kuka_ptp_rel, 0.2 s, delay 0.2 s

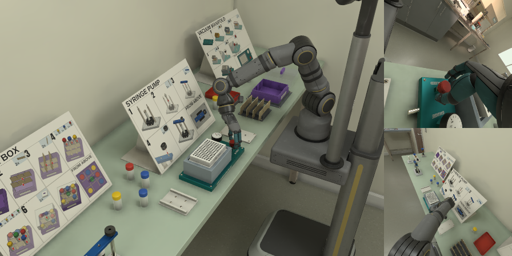R joints -60 21 -25 104 47 74 -123, 286 309 60, 1 0 -100, -74 67 -1, 42, tips 13 12 104, 18 67 105, 4 67 105. Torso joints 530. Base. Camera -202 1471 974, 41 -72 -56, -87 -50 -1

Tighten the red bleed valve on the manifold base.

PTP_REL {A1 -1.34, A2 4.52, A3 1.55, A4 -7.43, A5 -7.63, A6 7.43, A7 -12.27}
GRIP(42.0)
SET_torso({t1 -0.9})
